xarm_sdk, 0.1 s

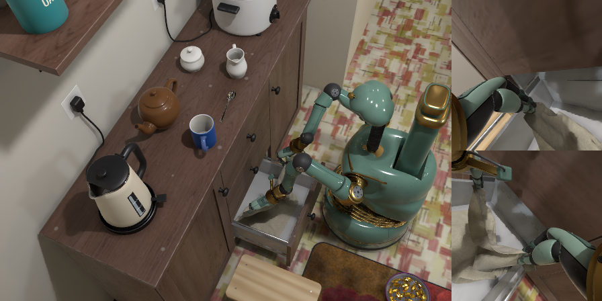R 384 56 288, -11 12 -99, 97 21 -8, 0, tips 12 34 106, 17 41 105, 2 39 106. L 444 298 258, 38 6 -92, -49 -83 -26, 0, tips 11 -36 105, 19 -39 104, 3 -43 108. Camera 16 1059 2068, 30 -46 -84, -90 -42 -10
right.set_servo_cartesian([383.8, 56.3, 287.6, -175.4, -8.2, 101.5])
right.set_gripper_position(0)
right.move_thumb(11.7, 33.9, 105.9)
right.move_index(17.3, 40.7, 105.0)
right.move_middle(2.5, 39.2, 106.4)
left.set_servo_cartesian([443.9, 297.7, 257.6, -164.5, -16.7, -35.1])
left.set_gripper_position(0)
left.move_thumb(11.4, -36.0, 105.5)
left.move_index(18.7, -38.9, 104.5)
left.move_middle(3.4, -42.5, 107.5)

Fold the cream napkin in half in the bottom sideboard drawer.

right.set_servo_cartesian([379.3, 57.7, 285.6, -174.6, -7.9, 101.4])
right.move_thumb(13.8, 48.9, 101.2)
right.move_index(16.5, 31.6, 101.4)
right.move_middle(3.6, 34.0, 103.6)
left.set_servo_cartesian([428.0, 299.3, 246.1, -164.5, -16.6, -28.5])
left.move_thumb(14.0, -50.0, 101.1)
left.move_index(16.7, -31.4, 101.6)
left.move_middle(4.2, -34.9, 103.8)
